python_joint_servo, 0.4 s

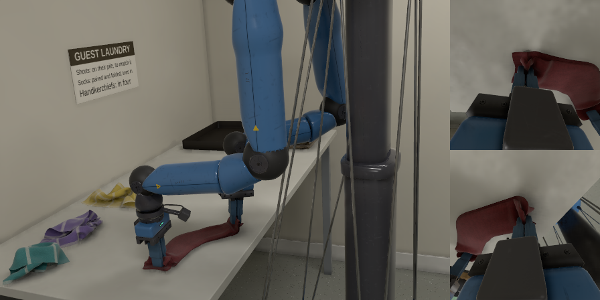R joints -42 -17 103 0 -81 91, 273 -41 35, 6 6 -100, -74 -66 -8, 6. L joints 4 -9 93 5 -84 1, 370 216 17, 0 -8 -100, 9 -99 8, 8. Torso joints 832. Base. Camera -318 1105 601, 45 -85 -27, -89 -45 -8
right.servo_j([-0.738, -0.301, 1.794, 0.000, -1.409, 1.581])
right.gripper.move(0.006)
left.servo_j([0.066, -0.162, 1.620, 0.085, -1.458, 0.014])
left.gripper.move(0.008)
torso.move(0.832)
base.move(0.000, 0.000, 0.000)

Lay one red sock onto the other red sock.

right.servo_j([-0.740, -0.185, 1.804, 0.001, -1.590, 1.505])
right.gripper.move(0.007)
left.servo_j([0.197, -0.152, 1.601, 0.247, -1.486, -0.133])
left.gripper.move(0.005)
